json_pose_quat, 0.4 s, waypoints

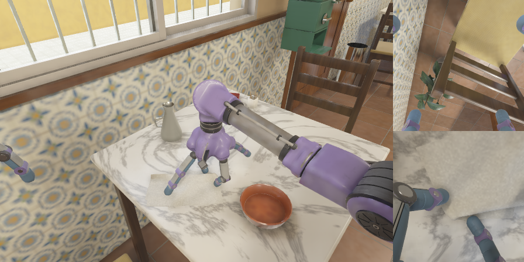R 611 -420 769, 0 0 -100, 96 -29 0, 44, tips 0 -32 179, 146 0 157, 0 32 179, -146 0 157. L 798 74 998, 6 5 -100, -47 -88 -7, 195, tips 0 110 179, 110 0 179, 0 -110 179, -110 0 179. Camera 269 5 1326, 56 -60 -58, -74 -67 -3
{"right": {"position": [0.611, -0.420, 0.769], "rotation": [0.001, 0.803, 0.597, -0.001], "gripper": 0.044, "thumb": [0.000, -0.032, 0.179], "index": [0.146, 0.000, 0.157], "middle": [0.000, 0.032, 0.179], "ring": [-0.146, 0.000, 0.157]}, "left": {"position": [0.798, 0.074, 0.998], "rotation": [0.032, -0.970, 0.241, -0.021], "gripper": 0.195, "thumb": [0.000, 0.110, 0.179], "index": [0.110, 0.000, 0.179], "middle": [0.000, -0.110, 0.179], "ring": [-0.110, 0.000, 0.179]}}

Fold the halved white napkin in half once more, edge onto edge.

{"right": {"position": [0.611, -0.420, 0.767], "rotation": [0.001, 0.803, 0.596, -0.001], "gripper": 0.034, "thumb": [0.000, -0.027, 0.179], "index": [0.145, 0.000, 0.158], "middle": [0.000, 0.027, 0.179], "ring": [-0.145, 0.000, 0.158]}, "left": {"position": [0.798, 0.075, 0.998]}}
